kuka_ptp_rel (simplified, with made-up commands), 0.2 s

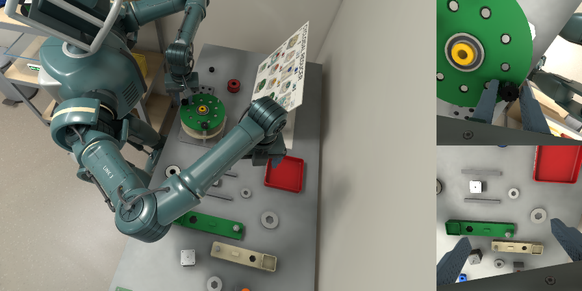R joints 118 56 -97 90 -74 106 -53, 464 -322 263, -1 0 -100, 100 -2 -1, 110. L joints 100 18 -90 124 99 -87 -163, 283 12 131, 1 0 -100, -100 -1 -1, 30. Torso joints 374. Base. Camera 330 -622 883, 7 50 -86, 100 -8 3

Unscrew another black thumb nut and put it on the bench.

L: PTP_REL {A1 -0.05, A2 0.09, A3 0.00, A4 -0.06, A5 0.01, A6 0.00, A7 -0.25}
L: GRIP(18.8)
